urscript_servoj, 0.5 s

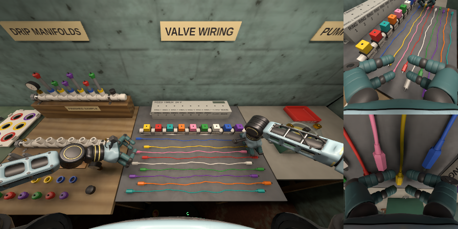R joints 54 73 -81 106 55 -80 35, 412 -426 1, 4 -35 -94, 100 9 0, 16, tips 18 -16 108, 19 16 108, -19 16 109, -19 -16 109. L joints 53 92 -93 133 132 -14 11, 356 161 97, 36 -77 -53, -90 -43 0, 21, tips 19 19 109, 19 -19 109, -19 -19 109, -19 19 109. Torso joints 694. Base. Head 0 49. Camera 129 1 592, 66 0 -75, 0 -100 0
servoj([0.9484, 1.2747, -1.4119, 1.8484, 0.9512, -1.3948, 0.6140]) # right
rq_move(218) # right
set_thumb([0.018, -0.016, 0.108]) # right
set_index([0.019, 0.016, 0.108]) # right
set_middle([-0.019, 0.016, 0.109]) # right
set_ring([-0.019, -0.016, 0.109]) # right
servoj([0.9312, 1.5986, -1.6168, 2.3266, 2.3107, -0.2475, 0.1970]) # left
rq_move(206) # left
set_thumb([0.019, 0.019, 0.109]) # left
set_index([0.019, -0.019, 0.109]) # left
set_middle([-0.019, -0.019, 0.109]) # left
set_ring([-0.019, 0.019, 0.109]) # left
set_torso([0.694])
set_base([0.000, 0.000, 0.0000])
set_head([-0.0012, 0.8496])

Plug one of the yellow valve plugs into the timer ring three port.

servoj([0.9412, 1.2629, -1.4211, 1.8406, 0.9353, -1.3944, 0.6235]) # right
rq_move(248) # right
set_thumb([0.018, -0.009, 0.109]) # right
set_index([0.019, 0.009, 0.109]) # right
set_middle([-0.019, 0.008, 0.109]) # right
set_ring([-0.019, -0.007, 0.109]) # right
servoj([0.9319, 1.5971, -1.6142, 2.3270, 2.2985, -0.2483, 0.2120]) # left
rq_move(205) # left
set_thumb([0.019, 0.020, 0.109]) # left
set_base([0.000, 0.000, 0.0003])
